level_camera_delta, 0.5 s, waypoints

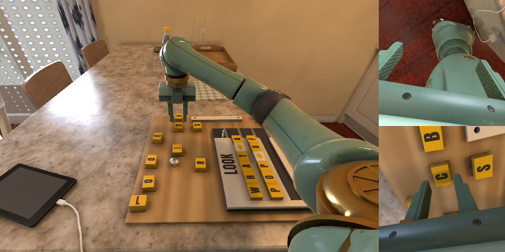R -38 346 524, -1 100 -1, 100 1 3, 34. L -295 91 -60, 0 100 0, 71 0 71, 110. Base. Head -45 36. Camera 406, 0 59 81, 100 0 0

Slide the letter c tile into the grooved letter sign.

R499526503502501500500 L500500500 B500500500
